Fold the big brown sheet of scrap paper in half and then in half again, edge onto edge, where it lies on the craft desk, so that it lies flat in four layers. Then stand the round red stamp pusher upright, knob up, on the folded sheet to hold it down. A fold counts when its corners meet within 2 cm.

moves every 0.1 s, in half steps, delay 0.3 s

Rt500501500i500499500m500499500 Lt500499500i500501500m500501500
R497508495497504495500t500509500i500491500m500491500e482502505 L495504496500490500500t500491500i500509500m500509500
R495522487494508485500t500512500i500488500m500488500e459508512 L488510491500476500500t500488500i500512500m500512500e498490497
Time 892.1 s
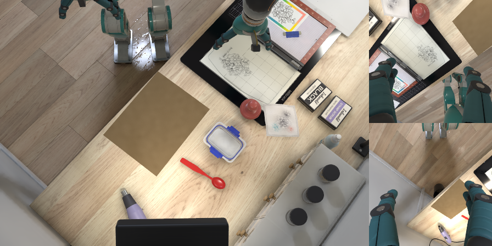C573 R444749399500600501600500508126t500425646i512574647m488574647e377723405 L550763386500600500400500491126t500575645i512426647m488426647e586735444

R492532482493510479500t500511499i500489499m500489499 L483514487501466497500t500489500i500511500m500511500e495486496
R490532483492512477500t500508499i500490499m500490499 L483514487501464497500t500492500i500511500m500511500e493486492
R492530482490512478500t500506500i500489500m500489500 L483516487499464498500t500494500i500511500m500511500e494482494
R492534482490512478500t500506500i500488500m500488500 L486518487499464498500t500494500i500511500m500511500e493484492
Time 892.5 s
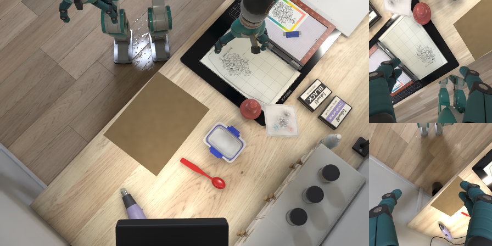C573 R443753397507600498600493504111t500435646i512563647m488563647e373724406 L548765385500600500402500479111t500565646i512436647m488436647e585734444

R494532481492512477500t500506500i500488500m500488500 L483514487500464500500t500494500i500511500m500511500e493492488
R492534482492512477500t500507500i500488500m500488500 L483516487500464500500t500493500i500511500m500511500
R492532482492512477500t500508500i500488500m500488500 L483516487499464498500t500492500i500511500m500511500
R492532482492512477500t500509500i500488500m500488500 L483516487499464498500t500492500i500510500m500510500
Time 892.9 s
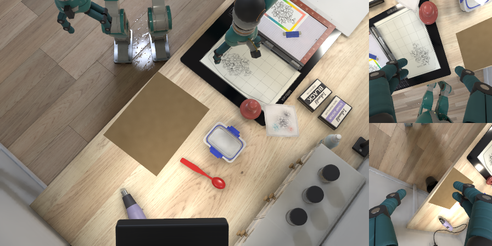C573 R442760393523597489597476496089t500444646i512550647m488550647e361731410 L545768382502600500412502453090t500557646i512449647m488449647e584730442

R494534481492512477500t500509500i500490500m500490500 L483516487500464500500t500491500i500505500m500505500
R494534481490512478500t500509500i500495500m500495500 L483516487502464499500t500491500i500504500m500504500
R492532482490512478500t500509500i500497500m500497500 L486516487501464497500t500491500
R492532482492512477500t500507500i500499500m500499500 L484514488499466498500t500498499i500505499m500505499
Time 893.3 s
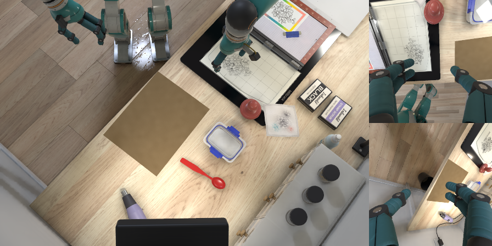C573 R440767388538590480591459489065t500453646i512535647m488535647e351738417 L541771379502600500429502430068t500547646i512462647m488462647e581731438

R494534481492512477500t500508499i500491499m500491499 L483514487499466498500t500488498i500512498m500512498
R494534481490512478500t500503500i500499500m500499500 L483516487499464498500t500495499i500503499m500503499
R492532482490512478500t500506499i500496499m500496499 L483516487500464500500t500499500i500496500m500496500
R493534483492512477500t500502500i500503500m500503500 L483516487500464500500i500493501m500493501
